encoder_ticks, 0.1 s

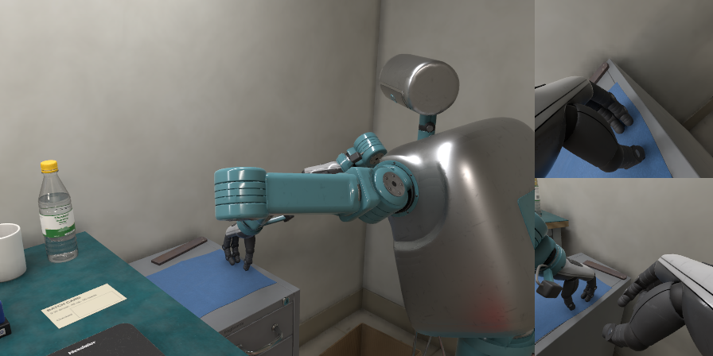R joints 79 -7 -61 126 19 -101 81, 463 161 157, -3 56 -83, 96 26 14, 17, tips 15 24 124, 15 69 125, 6 43 74. L joints -14 106 20 135 42 -49 77, 538 318 15, 0 0 -100, -100 3 0, 29, tips 15 -25 124, 21 -69 125, 4 -69 125. Torso joints 7. Camera -351 1026 631, 70 -64 -32, -67 -74 -1
2942,1973,1353,3481,2268,904,2967,17,15,24,124,15,69,125,6,43,74,1887,3258,2275,3588,2521,1490,2920,29,15,-25,124,21,-69,125,4,-69,125,7

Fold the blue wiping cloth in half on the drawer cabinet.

2942,1972,1353,3480,2268,905,2967,16,15,25,124,15,69,125,6,43,75,1883,3258,2274,3586,2518,1493,2922,22,15,-30,124,21,-66,125,4,-64,125,7
